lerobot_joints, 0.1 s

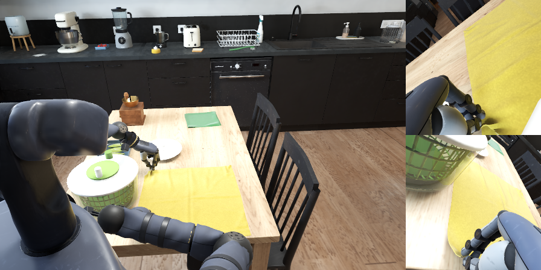R joints 63 -15 -97 106 -157 100 -90, 309 215 780, 7 3 -100, 91 40 7, 0, tips 15 37 124, 24 46 124, 6 46 124, -10 43 58, -22 41 52. L joints 78 73 -93 75 119 -44 -47, 567 471 782, 3 -2 -100, -83 55 -3, 0, tips 14 -43 123, 25 -50 126, 5 -51 125, -10 -40 62, -21 -40 56. Torso joints 580. Camera -8 -354 1488, 65 58 -49, 66 -75 -1
{"right_j1.pos": 62.5, "right_j2.pos": -14.7, "right_j3.pos": -96.5, "right_j4.pos": 105.9, "right_j5.pos": -157.0, "right_j6.pos": 100.2, "right_j7.pos": -90.2, "right_grip.pos": 0, "right_thumb_x.pos": 14.8, "right_thumb_y.pos": 36.9, "right_thumb_z.pos": 124.3, "right_index_x.pos": 24.0, "right_index_y.pos": 46.5, "right_index_z.pos": 124.3, "right_middle_x.pos": 6.3, "right_middle_y.pos": 46.4, "right_middle_z.pos": 124.3, "right_ring_x.pos": -9.8, "right_ring_y.pos": 42.6, "right_ring_z.pos": 57.9, "right_little_x.pos": -22.1, "right_little_y.pos": 41.4, "right_little_z.pos": 52.1, "left_j1.pos": 77.9, "left_j2.pos": 72.8, "left_j3.pos": -93.1, "left_j4.pos": 74.7, "left_j5.pos": 118.6, "left_j6.pos": -44.2, "left_j7.pos": -46.8, "left_grip.pos": 0, "left_thumb_x.pos": 14.0, "left_thumb_y.pos": -43.1, "left_thumb_z.pos": 123.2, "left_index_x.pos": 24.6, "left_index_y.pos": -50.5, "left_index_z.pos": 125.8, "left_middle_x.pos": 4.9, "left_middle_y.pos": -50.8, "left_middle_z.pos": 124.9, "left_ring_x.pos": -9.6, "left_ring_y.pos": -40.4, "left_ring_z.pos": 62.1, "left_little_x.pos": -21.1, "left_little_y.pos": -39.8, "left_little_z.pos": 55.9, "t1.pos": 579.6}

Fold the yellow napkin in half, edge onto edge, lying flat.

{"right_j1.pos": 62.5, "right_j2.pos": -14.7, "right_j3.pos": -96.5, "right_j4.pos": 105.9, "right_j5.pos": -157.0, "right_j6.pos": 100.2, "right_j7.pos": -90.2, "right_grip.pos": 0, "right_thumb_x.pos": 15.4, "right_thumb_y.pos": 42.1, "right_thumb_z.pos": 122.0, "right_index_x.pos": 22.5, "right_index_y.pos": 43.0, "right_index_z.pos": 122.7, "right_middle_x.pos": 6.0, "right_middle_y.pos": 45.2, "right_middle_z.pos": 123.6, "right_ring_x.pos": -9.9, "right_ring_y.pos": 42.0, "right_ring_z.pos": 57.1, "right_little_x.pos": -21.8, "right_little_y.pos": 41.5, "right_little_z.pos": 52.1, "left_j1.pos": 78.2, "left_j2.pos": 72.3, "left_j3.pos": -93.2, "left_j4.pos": 74.7, "left_j5.pos": 117.8, "left_j6.pos": -44.3, "left_j7.pos": -45.9, "left_grip.pos": 26, "left_thumb_x.pos": 13.0, "left_thumb_y.pos": -24.3, "left_thumb_z.pos": 124.2, "left_index_x.pos": 26.6, "left_index_y.pos": -69.5, "left_index_z.pos": 127.3, "left_middle_x.pos": 5.0, "left_middle_y.pos": -67.3, "left_middle_z.pos": 126.5, "left_ring_x.pos": -9.7, "left_ring_y.pos": -40.5, "left_ring_z.pos": 63.7, "left_little_x.pos": -20.9, "left_little_y.pos": -39.9, "left_little_z.pos": 57.4, "t1.pos": 579.6}
